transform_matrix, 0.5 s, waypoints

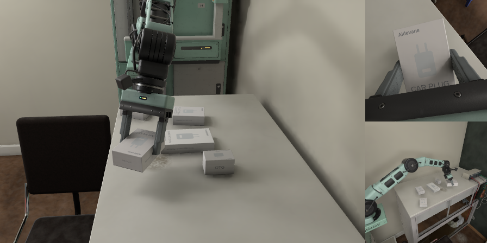R 983 -127 93, 39 -20 -90, -46 -89 0, 73. Camera 1606 -88 467, -89 8 -45, 9 100 1
matrix: 0.799 -0.459 0.388 0.983 -0.413 -0.889 -0.200 -0.127 0.437 0.000 -0.900 0.093; gripper: 0.073

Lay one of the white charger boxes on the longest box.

matrix: 0.478 -0.847 0.234 0.911 -0.759 -0.532 -0.374 -0.065 0.441 0.001 -0.897 0.094; gripper: 0.067
